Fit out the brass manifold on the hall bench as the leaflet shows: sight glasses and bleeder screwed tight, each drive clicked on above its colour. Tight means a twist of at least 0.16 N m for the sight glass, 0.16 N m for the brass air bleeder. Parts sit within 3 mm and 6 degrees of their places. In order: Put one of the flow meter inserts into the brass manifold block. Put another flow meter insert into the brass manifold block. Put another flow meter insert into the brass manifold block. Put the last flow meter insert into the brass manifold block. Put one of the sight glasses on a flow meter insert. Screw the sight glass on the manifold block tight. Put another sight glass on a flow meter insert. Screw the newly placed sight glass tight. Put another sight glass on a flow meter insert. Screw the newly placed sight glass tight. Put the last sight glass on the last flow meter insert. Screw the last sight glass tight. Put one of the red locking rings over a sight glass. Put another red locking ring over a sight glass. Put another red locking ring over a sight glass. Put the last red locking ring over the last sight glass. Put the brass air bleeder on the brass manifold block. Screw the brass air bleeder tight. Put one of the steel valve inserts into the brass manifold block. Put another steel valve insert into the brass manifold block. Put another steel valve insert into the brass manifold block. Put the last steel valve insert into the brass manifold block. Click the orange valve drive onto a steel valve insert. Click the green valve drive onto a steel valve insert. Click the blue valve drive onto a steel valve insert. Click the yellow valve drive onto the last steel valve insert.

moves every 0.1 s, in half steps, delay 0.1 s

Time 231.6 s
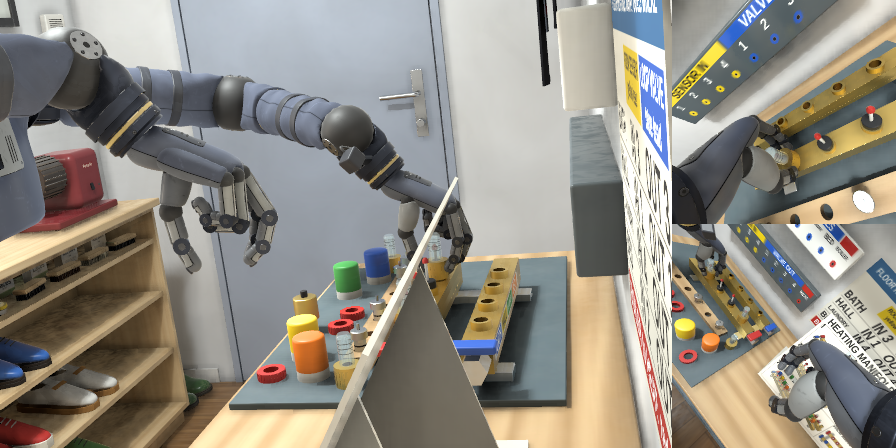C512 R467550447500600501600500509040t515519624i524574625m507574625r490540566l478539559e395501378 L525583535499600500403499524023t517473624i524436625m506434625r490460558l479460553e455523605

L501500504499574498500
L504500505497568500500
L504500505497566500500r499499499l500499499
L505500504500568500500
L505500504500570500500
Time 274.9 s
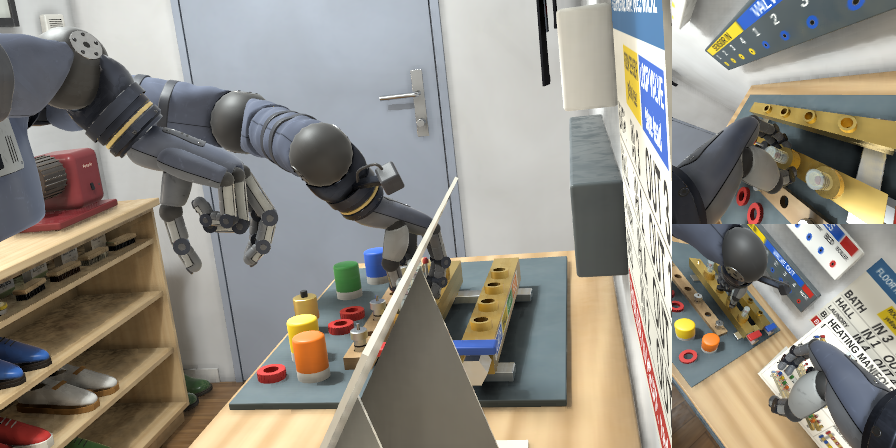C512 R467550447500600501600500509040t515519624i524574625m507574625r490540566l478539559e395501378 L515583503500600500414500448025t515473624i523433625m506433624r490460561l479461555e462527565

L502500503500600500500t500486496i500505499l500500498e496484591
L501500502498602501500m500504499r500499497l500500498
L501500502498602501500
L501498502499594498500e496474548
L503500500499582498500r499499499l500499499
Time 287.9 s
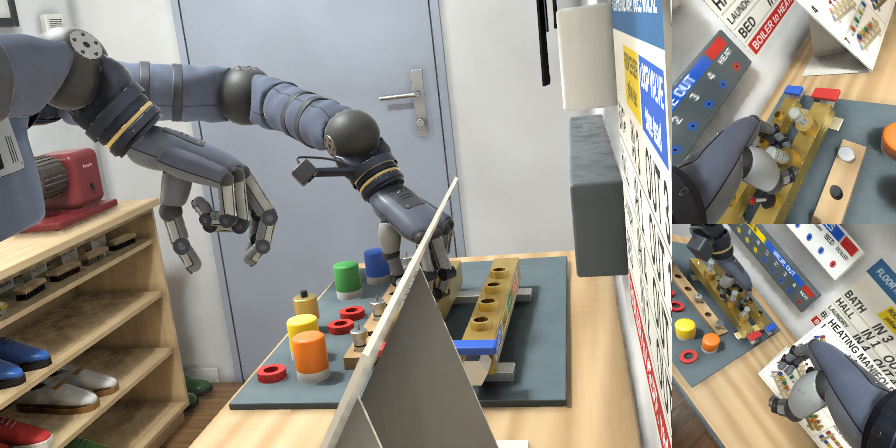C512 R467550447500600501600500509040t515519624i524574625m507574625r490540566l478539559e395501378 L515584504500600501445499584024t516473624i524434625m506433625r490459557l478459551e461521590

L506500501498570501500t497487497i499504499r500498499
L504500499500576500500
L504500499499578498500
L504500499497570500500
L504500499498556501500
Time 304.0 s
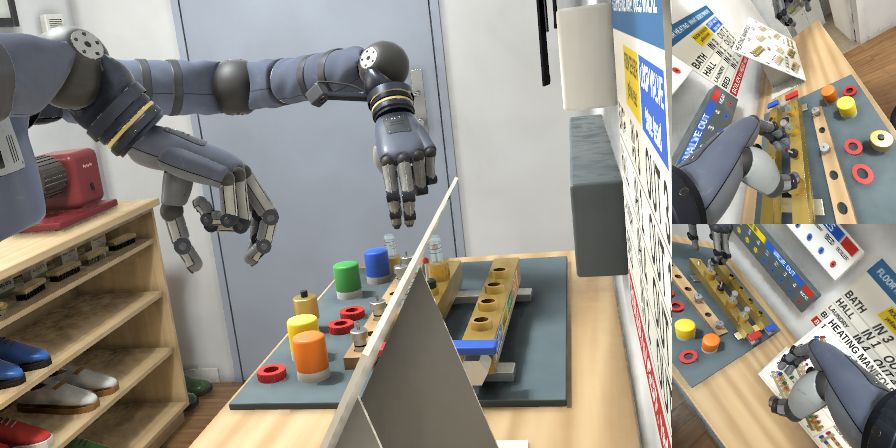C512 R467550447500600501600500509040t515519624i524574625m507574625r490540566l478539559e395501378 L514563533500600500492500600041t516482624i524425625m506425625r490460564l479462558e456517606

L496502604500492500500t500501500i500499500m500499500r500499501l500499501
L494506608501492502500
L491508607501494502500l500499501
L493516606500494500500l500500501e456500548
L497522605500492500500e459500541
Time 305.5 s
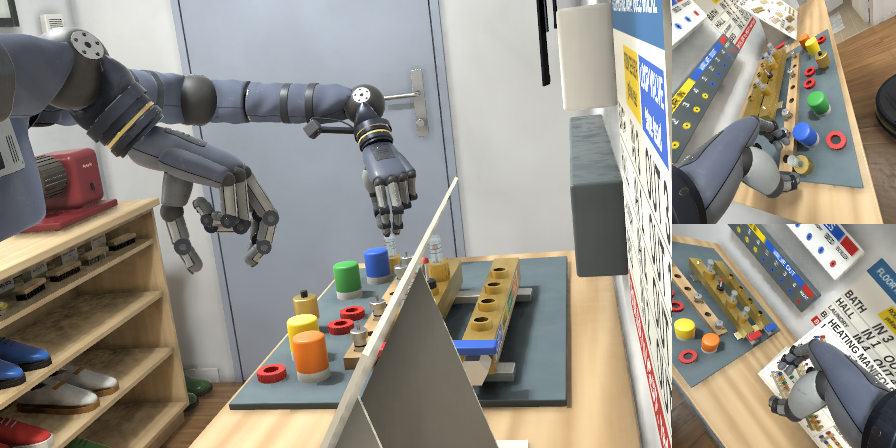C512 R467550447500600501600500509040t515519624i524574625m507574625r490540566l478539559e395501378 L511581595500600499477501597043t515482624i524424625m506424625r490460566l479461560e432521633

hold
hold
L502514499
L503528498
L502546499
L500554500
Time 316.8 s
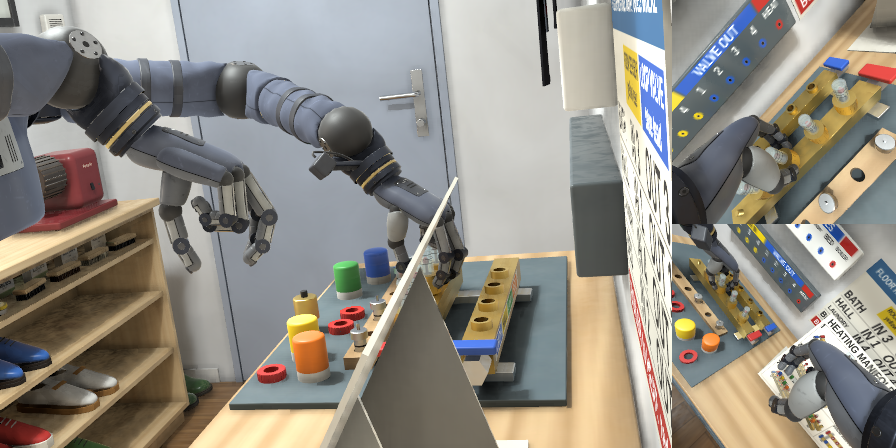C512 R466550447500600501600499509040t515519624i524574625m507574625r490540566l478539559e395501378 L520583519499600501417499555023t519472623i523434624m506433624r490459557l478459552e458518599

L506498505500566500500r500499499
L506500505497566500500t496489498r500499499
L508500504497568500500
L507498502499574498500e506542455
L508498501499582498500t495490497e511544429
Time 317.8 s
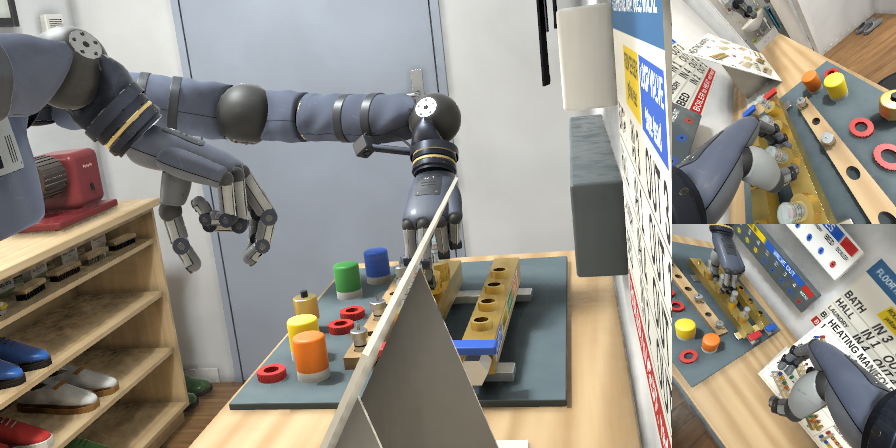C512 R466550447500600501600499509040t515519624i524574625m507574625r490540566l478539559e395501378 L520583520500600500528500596023t520471624i524433625m506432625r490457556l478458551e462526578

L504500499500440497500t500502500i500497500m500497500
L503500500500420497500t499503500i500496500m500496500
L498498501497418500500t498505500i499496500m500496500r500501501l500501501
L497498500497420500500t497505500r500503503l501502503
L498500497498424501500t496503500r500502506l501502505
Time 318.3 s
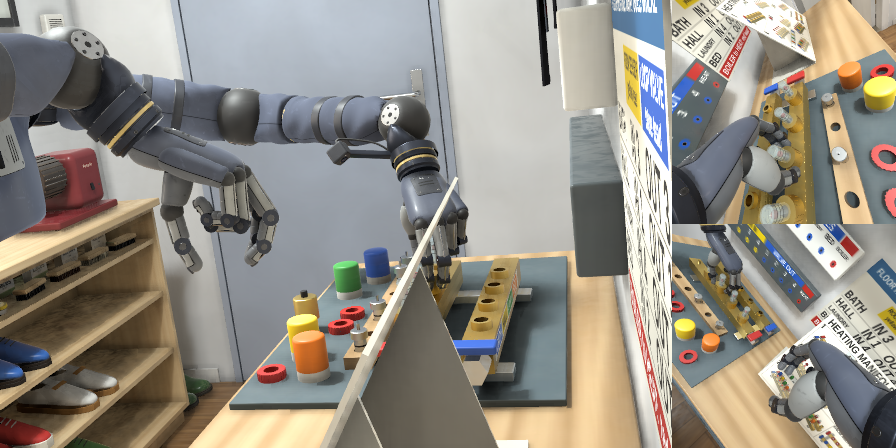C512 R467550447500600501600500509040t515519624i524574625m507574625r490540566l478539559e395501378 L521583520500600501476500597033t520476624i524429625m507428625r490458556l478459551e458528594

L498500497498428501500r500501504
L500500500500428500500t498501500r500500503
L501500502500424500500r500500502l500500502
L500498500500420500500r500500502
L499500498500416500500r500500502l500500502
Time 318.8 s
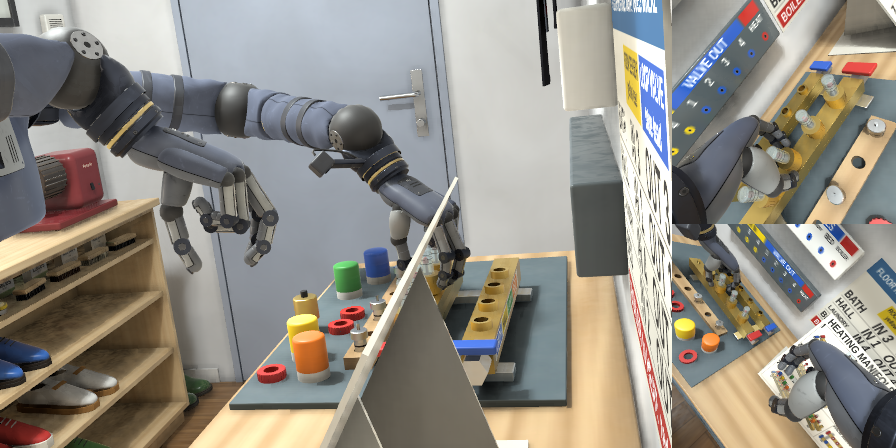C512 R467550447500600501600500509040t515519624i524574625m507574625r490540566l478539559e395501378 L521583519500600500418500558037t516480624i523427625m506427625r490460562l479461557e456526600

L502500499500408500500r500500502
L502500499500404500500r500500502l500500502
L500502500501402502500r500500502e518512421
L500502500501402502500
L500500500503404500500l501500500
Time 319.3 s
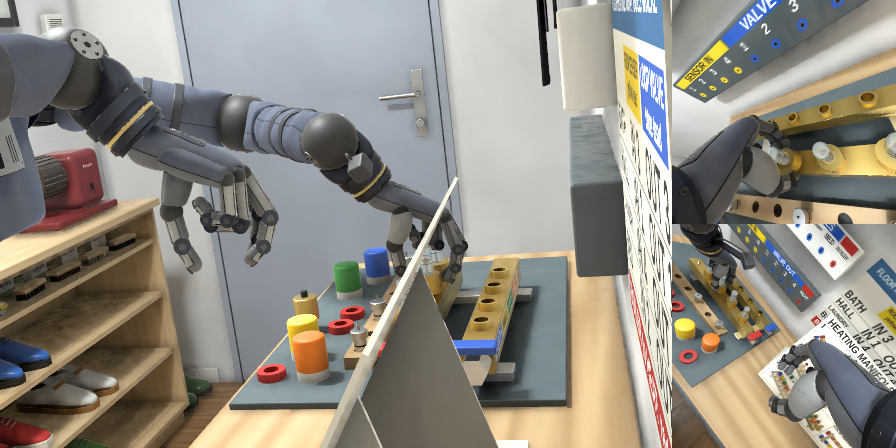C512 R467550447500600501600500509040t515519624i524574625m507574625r490540566l478539559e395501378 L520583519500600499403500475038t516480624i523427625m506427625r490460566l478461559e459531586

L498502501504416502500t499491500i501508500m500508500
L498500501502434503500t500498500i501500500m500500501
L497500500501462502500t500494499i500502500m500502500r500500499l500500499
Lt501490497i499502499m500503498r500500497l500500497
L500500503500516500500t501486497i499507499m499507498l501500497e503492518
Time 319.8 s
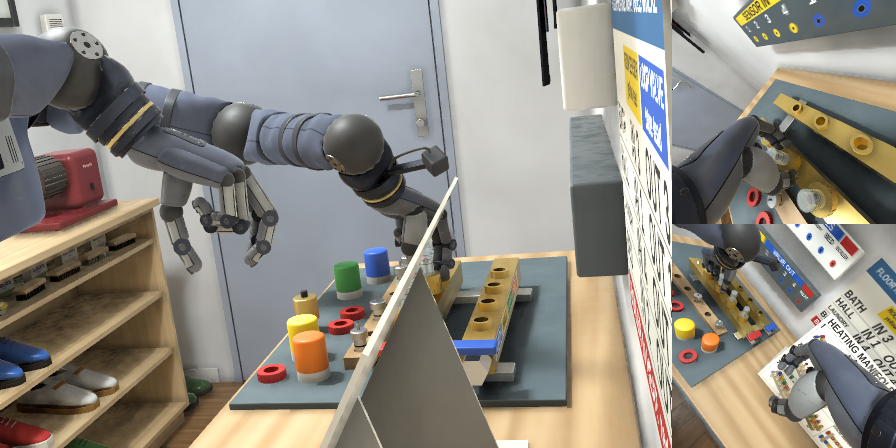C512 R467550447500600501600500509040t515519624i524574625m507574625r490540566l478539559e395501378 L520583519500600500440500420030t515475624i524430625m507430625r490460566l479461559e460533566

L500500503500540500500t501490498i499504499m500505499r500500497
L501500504500564500500t501489498i500504499m500505499r500500497l501499498
L502500503501588502500l500500498
L501500502500602500500t500487497i500504499m500505498r500500497l500500498e490486596
L501500502500606500500t499487497m500505499l500500498
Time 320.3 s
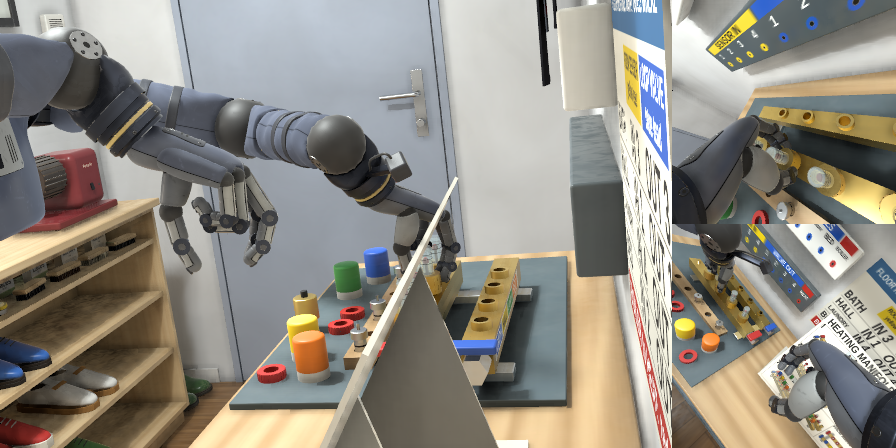C512 R467550447500600501600500509040t515519624i524574625m507574625r490540566l478539559e395501378 L520583519500600500411500455026t516474624i524433624m506433625r490460561l479460555e460532580

L501500502498608501500r500499497l500499498
L502500503498608501500l500499498e483476570
L502500503499598498500r500499498e490468550
L502502503499584498500t498487497r500499498l500499499
L502500503498576501500
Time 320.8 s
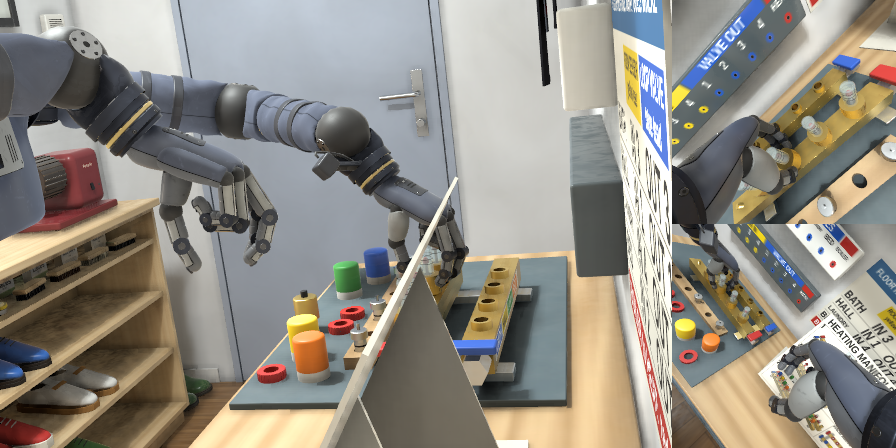C512 R467550447500600501600499509040t515519624i524574625m507574625r490540566l478539559e395501378 L520583519500600501417499556025t516473624i524433624m506433625r490459557l479459552e457525600

L504500502497574500500
L504502502497572500500t498488497m500505498r499498499l500499499
L503502500499572498500
L503502500499576498500
L506502501500584500500
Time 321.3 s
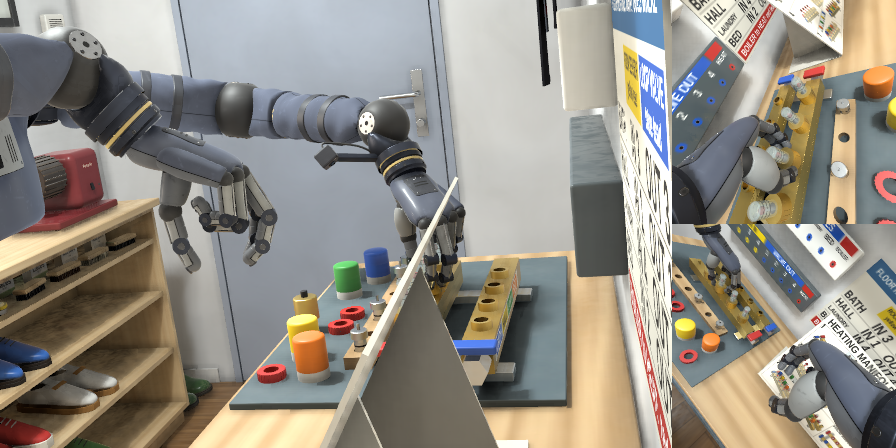C512 R466550447500600501600499509040t515519624i524574625m507574625r490540566l478539559e395501378 L520583519500600501471499596025t516473624i524433624m506432625r490457556l478458551e458527594

L504502499500582500500
L503502500498570501500
L502500499498552501500t496489496
L502500499500526500500
hold
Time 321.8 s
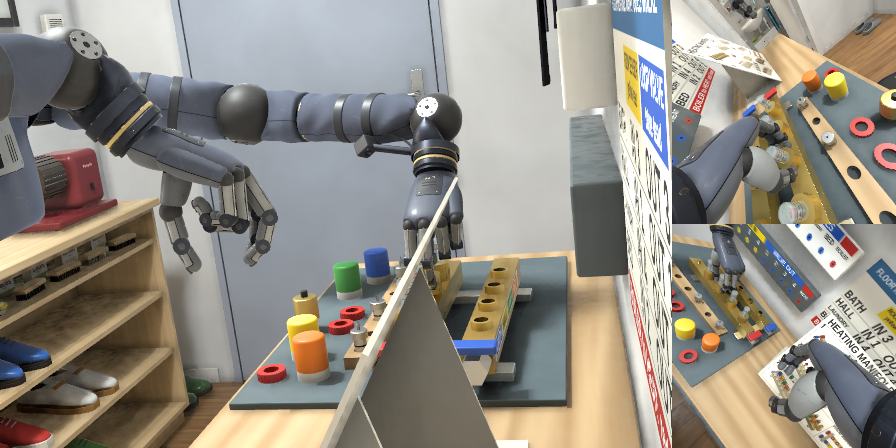C512 R467550447500600501600500509040t515519624i524574625m507574625r490540566l478539559e395501378 L520583519500600500530500595025t516473624i524432624m506432625r490457556l478458551e462526576

hold
L502500499499490498500t498493499i499503500m500503499
L503500498499476498500t500499500i500501500m500501500e494502542
L504500499500448500500t501501500i500499500m500499500
L502500499500422500500t501502500i500497500m500497500
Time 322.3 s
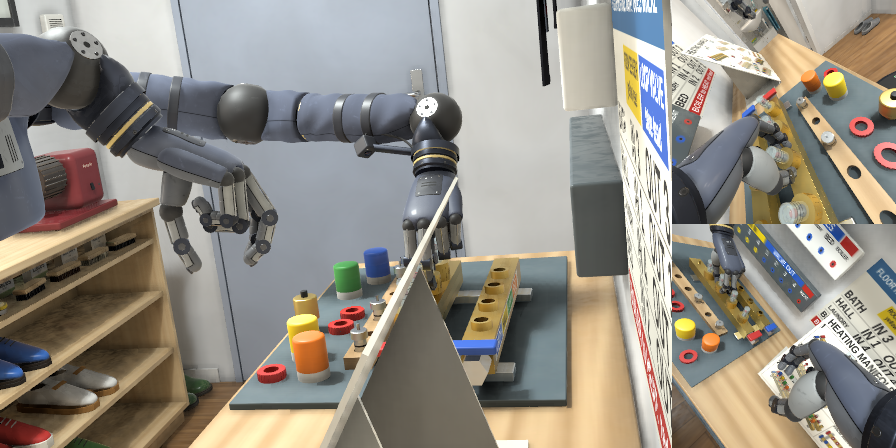C512 R467550447500600501600500509040t515519624i524574625m507574625r490540566l478539559e395501378 L520583519500600500524500597026t515474624i524432625m506432625r490457556l478458551e462526579

L498500501499418498500t501502500i500496500m500496500
L496498501497424500500
L497498500497426500500t500501500i500499500m500498500r500501501l500500501e489480546
L499500498500428500500t499502500i500499500m500498500r500502504l500502503
L499500498500428500500t499503500l501502505e496492515
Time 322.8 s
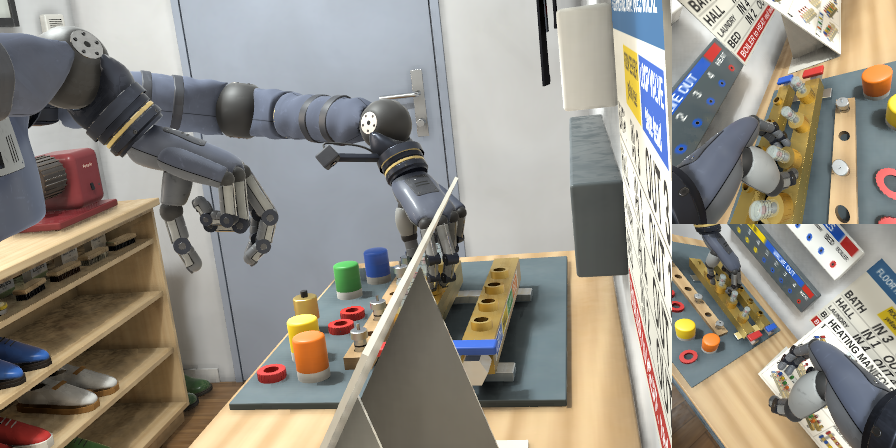C512 R467550447500600501600500509040t515519624i524574625m507574625r490540566l478539559e395501378 L521583520500600500454500589033t516476624i524428625m506428625r490457556l478458551e457525599

L499500498498426501500r500501506l500501503
L500500500500422500500t500502501i500499501l501502503
L502500499500418500500r500500504l501501503
L502500499500410500500l501501504
L502500499500406500500r500500502l500500502e517510442
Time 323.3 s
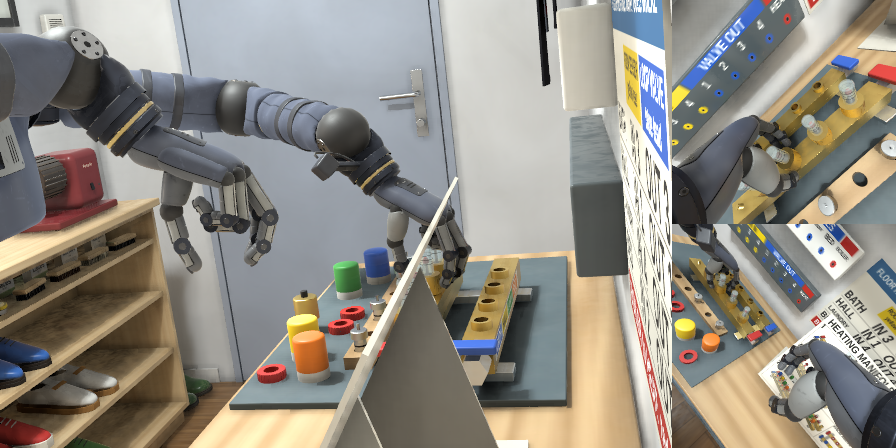C512 R467550447500600501600500509040t515519624i524574625m507574625r490540566l478539559e395501378 L520583519500600500407500536038t515480624i524427626m506427625r490459563l479461557e457525598

L503500500502404499500l500500502
L501500502503402500500r500501501
L498500501501402502500
L497500500501408502500t500493500i500507500m500505501
L497502500501428502500t500489500m500511501e507502420
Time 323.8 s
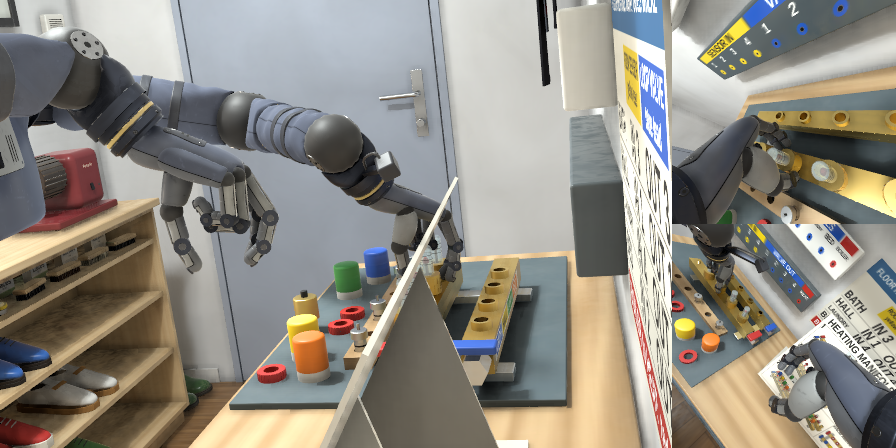C512 R467550447500600501600500509040t515519624i524574625m507574625r490540566l478539559e395501378 L521583520501600499414500448038t515480625i524427626m506427625r490460566l478461560e461530579

L497502500501452502500t500498499i500507499m500510500
L500500503501478502500t500502499i500506499
L500500503501504502500t501493498i499503499m500502498l501500499
L498500501501530502500t501485497i499503499m500503497r500499498l501500497
L499500498500552500500t501482497i499504499m500505498r500500497
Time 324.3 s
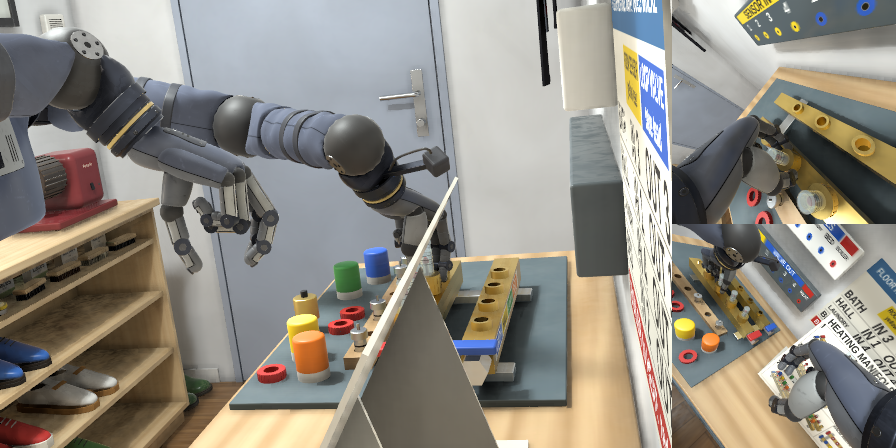C512 R467550447500600501600500509040t515519624i524574625m507574625r490540566l478539559e395501378 L521583520500600500438500422026t515477624i524436625m506435626r490460566l479461560e461530568

L500498500500578500500i499505499r500500497l501500497e496490578
L501500502500598500500t501485496i499507498m499507497r500500497l501500497
L502500503500606500500r500500497
L502500503500606500500r500500497l500500498e482482589
L501500502498606501500t500485496m500506498r500499497l500500498
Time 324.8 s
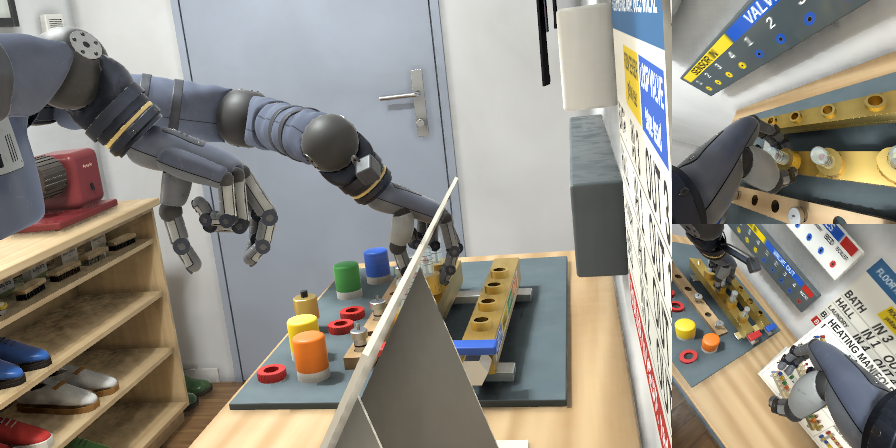C512 R467550447500600501600500509040t515519624i524574625m507574625r490540566l478539559e395500378 L520583519500600500401500486024t516474624i524435625m506434625r490460561l479461555e459528588

L501500502498602501500e488470554
L502500503497588500500t499485496r500499498l500499498
L502500503497576500500
L502500503499570498500
L502500503499568498500t498485496r500499499l500499499
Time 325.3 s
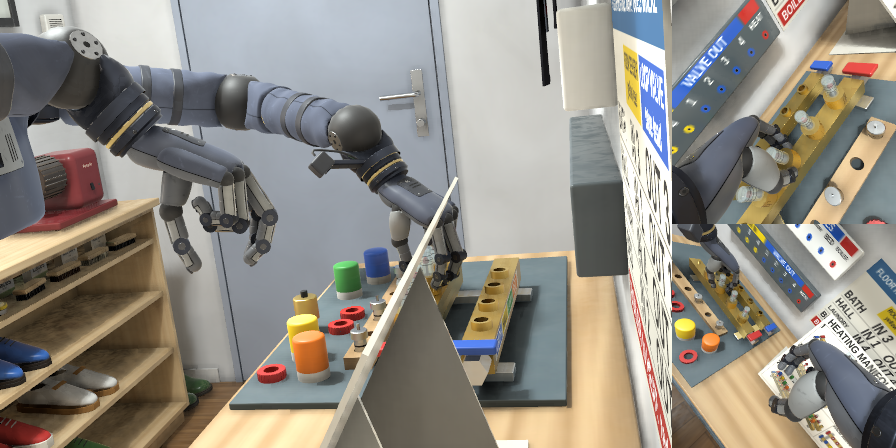C512 R467550447500600501600499509040t515519624i524574625m507574625r490540566l478539559e395500378 L520583519499600501426499568024t516474624i524435625m506434625r490459558l479460552e457522600

L504500502500568500500
L504500502498570501500
L504500502497578500500r499499499l500499499
L504500502499582498500
L506500501500576500500
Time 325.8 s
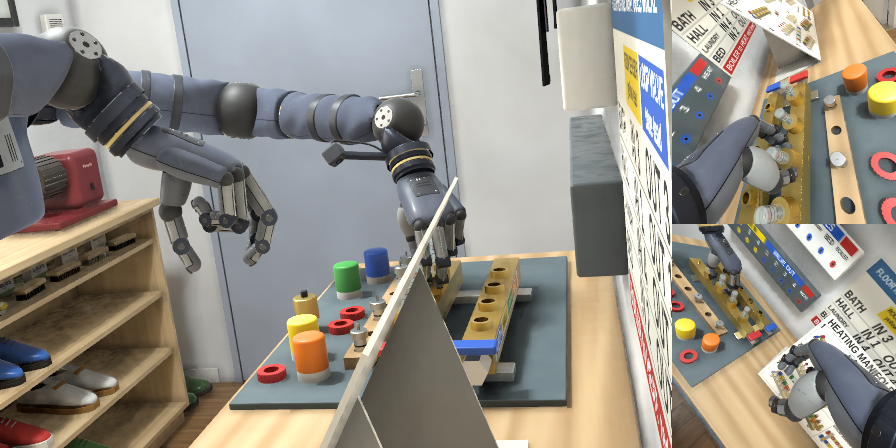C512 R466550447500600501600499509040t515519624i524574625m507574625r490540566l478539559e395500378 L520583519500600500485500599024t516474624i524435625m506434625r490458556l478459551e459526592

L506500501500564500500t498486497
L503498500498536501500t499493498i500503499m500503499
L503498500498502501500t500501500i499500500m499500500
L503500500500464500500t500502500i500498500m500498500e493500553
L504500502502430499500t500502500i500497500m500497500
